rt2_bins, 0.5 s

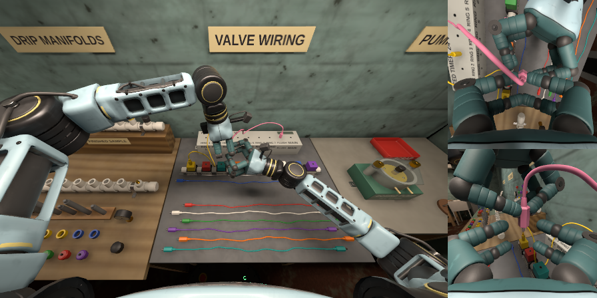R 455 -7 201, 35 93 8, 94 -35 -6, 36, tips 19 -26 110, 19 27 111, -19 24 110, -19 -25 110. L 453 -6 219, 1 -17 -98, -99 -11 1, 6, tips 19 11 107, 19 -11 108, -19 -4 106, -19 5 106. Base. Head 0 49. Camera 132 -1 590, 66 0 -75, 0 -100 0

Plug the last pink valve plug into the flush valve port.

0 127 117 130 128 128 128 174 128 128 128 128 128 128 128 128 128 128 128 128 128 128 128 128 128 128 255 128 128 128 128 128 128 128 128 128 128 128 128 128 128 128 128 128
